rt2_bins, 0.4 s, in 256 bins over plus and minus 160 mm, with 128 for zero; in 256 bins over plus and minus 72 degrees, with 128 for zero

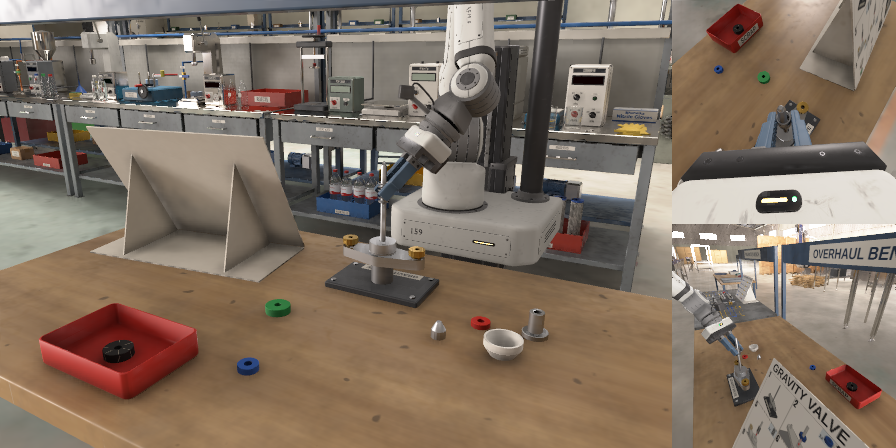R 456 16 180, 44 -52 -73, -76 -66 0, 20. Base. Camera 1275 421 420, -81 -50 -31, -52 85 -1

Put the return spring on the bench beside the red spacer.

0 128 128 137 128 128 128 215 128 128 128
